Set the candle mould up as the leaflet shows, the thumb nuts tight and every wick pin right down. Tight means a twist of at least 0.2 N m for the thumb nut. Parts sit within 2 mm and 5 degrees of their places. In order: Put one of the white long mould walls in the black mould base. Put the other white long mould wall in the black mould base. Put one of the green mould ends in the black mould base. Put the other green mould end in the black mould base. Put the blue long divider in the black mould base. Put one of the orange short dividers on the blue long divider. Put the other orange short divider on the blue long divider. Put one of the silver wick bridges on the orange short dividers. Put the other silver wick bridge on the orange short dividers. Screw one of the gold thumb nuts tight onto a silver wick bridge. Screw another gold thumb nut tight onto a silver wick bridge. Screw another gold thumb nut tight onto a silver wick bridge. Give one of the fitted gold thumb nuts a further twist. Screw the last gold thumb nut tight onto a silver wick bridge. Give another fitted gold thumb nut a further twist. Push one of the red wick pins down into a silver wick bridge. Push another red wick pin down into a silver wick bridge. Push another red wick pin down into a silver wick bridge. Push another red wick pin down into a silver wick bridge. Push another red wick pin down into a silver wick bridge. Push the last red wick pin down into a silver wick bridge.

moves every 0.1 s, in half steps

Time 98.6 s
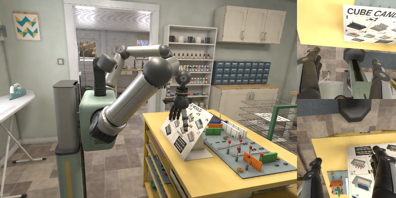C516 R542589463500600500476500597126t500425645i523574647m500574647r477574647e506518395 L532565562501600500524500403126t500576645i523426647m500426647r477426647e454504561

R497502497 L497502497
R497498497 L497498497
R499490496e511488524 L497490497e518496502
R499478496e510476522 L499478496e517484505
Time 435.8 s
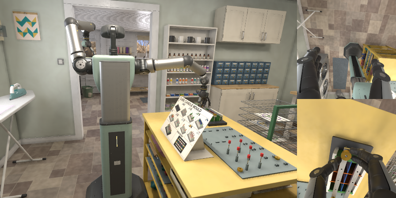C516 R630621649502600501579498561027t500477645i523518645m500521646r477581644e576519605 L352517691500600501597500523126t500576645i523426647m500426647r477426647e350456615

R503498503500388500500i500512502r500517491
R502498506500388500500i500506501r500515490
R499498504498388501500i500501501r500511492
R499498504498388501500r500507494
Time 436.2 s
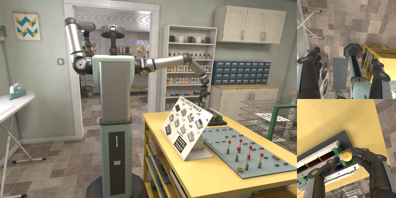C516 R631621651500600501507499600033t500474645i523526646m500525646r477599632e575515610 L352517691500600501597500523126t500576645i523426647m500426647r477426647e350456615

R499498504500386500500r500505496
R498496505500390500500
R495496504500390500500r500503497
R494498502500386500500r500502498
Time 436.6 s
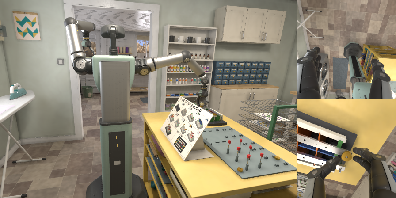C516 R630621653499600501430498572033t500474645i523525646m500525646r477602630e574510615 L352517691500600501597500523126t500576645i523426647m500426647r477426647e350456615

R494498500500388500500
R492496501500388500500r500502498
R492496501500388500500
R491498499500386500500
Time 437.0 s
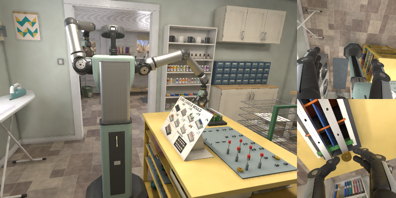C516 R629621653498600500400498495033t500474645i523525646m500525646r477601631e572505621 L352517691500600501597500523126t500576645i523426647m500426647r477426647e350456615

R492498496500388500500e491486522
R492498495500388500500
R494496494500390500500
R493496492500386500500
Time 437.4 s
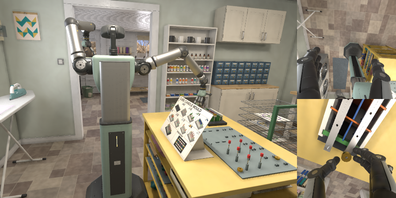C516 R628621652499600498437498423033t500474645i523525646m500525646r477601631e570501626 L352517691500600501597500523126t500576645i523426647m500426647r477426647e350456615

R495498491500390500500
R497498491500388500500
R499498492500390500500
R499500492500390500500
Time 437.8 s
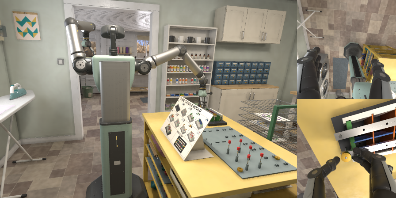C516 R628621651500600498516498401033t500474645i523525646m500525646r477601631e567499633 L352517691500600501597500523126t500576645i523426647m500426647r477426647e350456615

R499500492500396500500
R500498494500436500500
R501498496502476499500
hold
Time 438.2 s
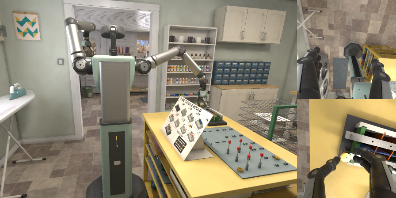C516 R628622650501600499553498415033t500474645i523525646m500525646r477601631e566499637 L352517691500600501597500523126t500576645i523426647m500426647r477426647e350456615

hold
hold
hold
R497496497t500502500i500499500m500499500r500502498
R497494497498500501500t500505500i500495500m500495500
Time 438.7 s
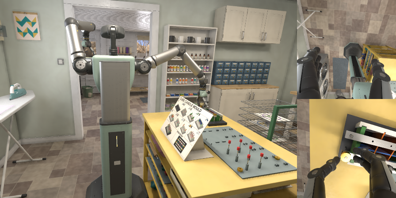C516 R628621650501600499553498415032t500474645i523524646m500524646r477600631e566498637 L352517691500600501597500523126t500576645i523426647m500426647r477426647e350456615

Rt500509500i500492500m500492500
Rt500510500i500489500m500489500
Rt500503499i500498499m500498499r500502498
R499498496t500506498i500497499m500497499r500499500
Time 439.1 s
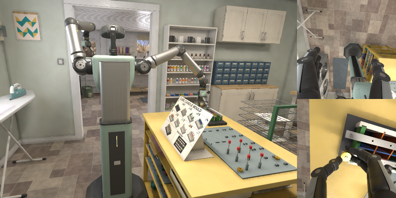C516 R628621651501600498553498415020t500480645i523516646m500518647r477600632e566498637 L352517691500600501597500523126t500576645i523426647m500426647r477426647e350456615

Rt500509496i500496498m500495497r500496503
R499498496502508499500m500494498r500494505
R497498499502548499500t500510496i500494498m500493498r500495504
R498498501499590498500i500496499m500493498r500497502
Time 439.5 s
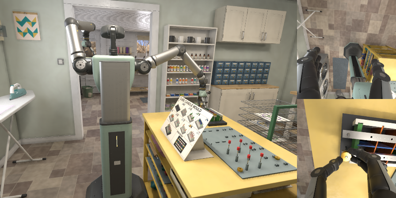C516 R627621651500600498531498405017t500482644i523513645m500517646r477592638e566498636 L352517691500600501597500523126t500576645i523426647m500426647r477426647e350456615

R499498503500610500500i500497499r500497502
R501498504500612500500m500493498
R503498503500614500500r500497502
R503498501500614500500t500509497
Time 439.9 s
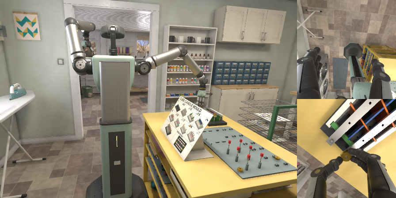C516 R627621653499600498450498414017t500482644i523513645m500517646r477589640e568500630 L352517691500600501597500523126t500576645i523426647m500426647r477426647e350456615

R504498501500614500500
R506498498499614498500
R506498498499614498500
R507498495502614499500
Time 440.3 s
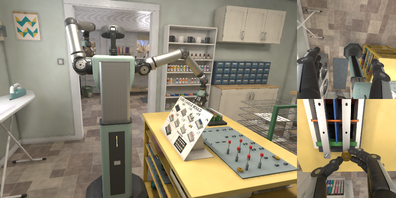C516 R629621653498600500402498480017t500482644i523513645m500517646r477588641e571503623 L352517691500600501597500523126t500576645i523426647m500426647r477426647e350456615

R507498495502614499500
R506498494500614500500
R505500492500614500500
R504500492500614500500
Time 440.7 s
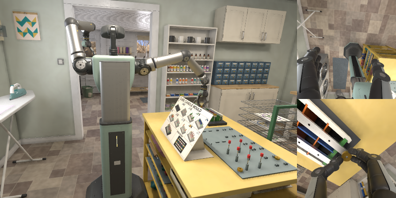C516 R630621653498600501420498560017t500483644i523513645m500518646r477588641e573508617 L352517691500600501597500523126t500576645i523426647m500426647r477426647e350456615

R503498490500614500500
R500498489500614500500
R500500489499612498500
R498498490501614497500
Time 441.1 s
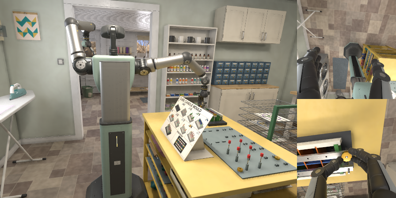C516 R631621651500600502493498600017t500483644i523513645m500518646r477588641e575513612 L352517691500600501597500523126t500576645i523426647m500426647r477426647e350456615

R498498490502614499500
R497500491502612499500
R495498491500612500500
R495498491500612500500e505530483
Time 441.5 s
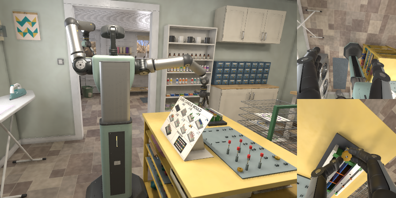C516 R630621650501600501570498571017t500483644i523514645m500518646r477588641e575517607 L352517691500600501597500523126t500576645i523426647m500426647r477426647e350456615

R494500494502612499500
R492498495502612499500
R492498496500612500500
R493498498500608500500i500495498m500491497r500499500
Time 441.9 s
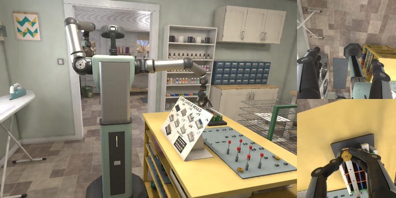C516 R629621649502600500600498497017t500483644i523514645m500517646r477588641e576523603 L352517691500600501597500523126t500576645i523426647m500426647r477426647e350456615

R495498498500568500500
hold
Rr500496502
Rt500508498r500495503
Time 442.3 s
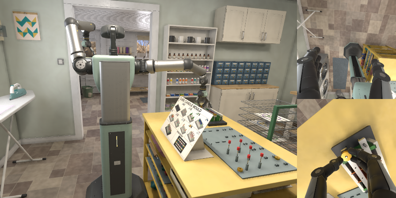C516 R628621649501600499597498477017t500483644i523513645m500517646r477585642e576525603 L352517691500600501597500523126t500576645i523426647m500426647r477426647e350456615

hold
hold
hold
hold
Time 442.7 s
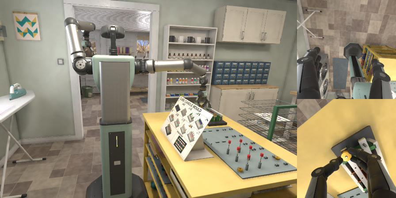C516 R628621649501600499597498477017t500482645i523513645m500517646r477581644e576525603 L352517691500600501597500523126t500576645i523426647m500426647r477426647e350456615

hold
Rt500506498i500497499m500494498
R499500498499498498500t500502500i500499500m500498500
R499500498499496498500t500499500i500501500m500501500
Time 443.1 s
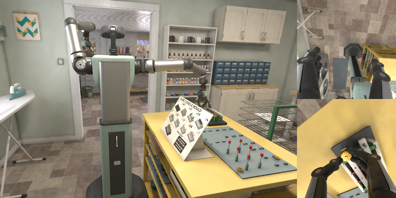C516 R628621649502600499598498478018t500482645i523513645m500517646r477581644e576525603 L352517691500600501597500523126t500576645i523426647m500426647r477426647e350456615

R499498496502488499500
R503498497500452500500t500499500i500501500m500501500
R506498498500412500500t500499500i500501500m500501500
R506498500500390500500t500497500i500503500m500503500
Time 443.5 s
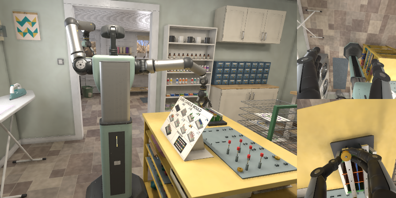C516 R630622649502600500597498523021t500480645i523515645m500519646r477581644e576523603 L353517691500600501597500523126t500576645i523426647m500426647r477426647e350456615

R506496500500386500500t500493499i500507500m500507500r500507496
R503496503498388501500t500493499i500508501r500512493
R503496503498388501500t500495500i500507501r500516490
R501498504500390500500r500513490
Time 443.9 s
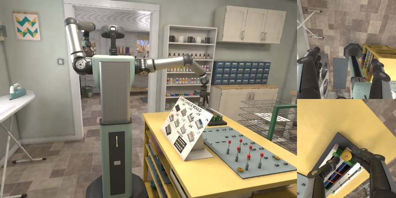C516 R631621650501600501548498588033t500474645i523523646m500525646r477594636e575517607 L352517691500600501597500523126t500576645i523426647m500426647r477426647e350456615

R501498504500386500500i500503501r500509493
R499498504500386500500r500507494e498486524
R498498505498386501500
R498498505500388500500
